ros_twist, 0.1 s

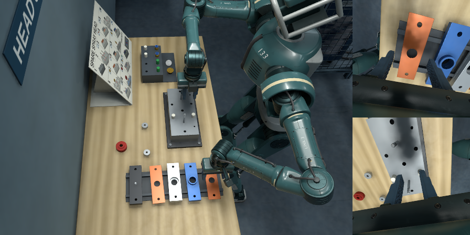R 364 80 168, 0 1 -100, -99 -11 -1, 32. L 262 383 57, 0 0 -100, 99 11 0, 66. Base. Camera 452 875 1179, -3 -56 -83, -100 -2 5

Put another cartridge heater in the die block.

right_twist: {linear: {x: 0.142, y: -0.220, z: -0.038}, angular: {x: 0.00, y: 0.00, z: 0.00}}
right_gripper: {position: 0.032}
left_twist: {linear: {x: 0.000, y: 0.000, z: 0.000}, angular: {x: 0.00, y: 0.00, z: 0.00}}
left_gripper: {position: 0.067}
cmd_vel: {linear: {x: 0.000, y: 0.000}, angular: {z: 0.00}}
